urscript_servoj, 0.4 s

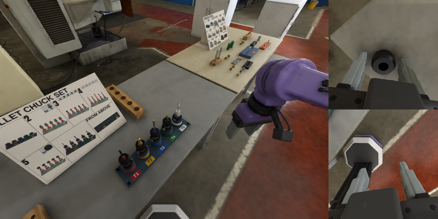R joints 154 68 50 131 -25 -113 81, 356 -247 1104, 1 0 -100, 19 -98 0, 59. L joints 108 87 49 45 -47 -89 -17, 319 785 882, 0 0 -100, 3 -100 0, 60. Torso joints 761. Base. Head 0 49. Camera 128 0 1475, 66 0 -75, 0 -100 0
servoj([2.6816, 1.1942, 0.8681, 2.2876, -0.4304, -1.9727, 1.4216]) # right
rq_move(94) # right
servoj([1.8932, 1.5240, 0.8516, 0.7809, -0.8123, -1.5580, -0.2986]) # left
rq_move(92) # left
set_torso([0.761])
set_base([0.000, 0.000, 0.0000])
set_head([-0.0012, 0.8493])

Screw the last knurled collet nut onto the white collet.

servoj([1.8928, 1.5264, 0.8489, 0.7880, -0.8208, -1.5488, -0.2970]) # left
rq_move(97) # left
set_base([0.000, 0.000, -0.0002])
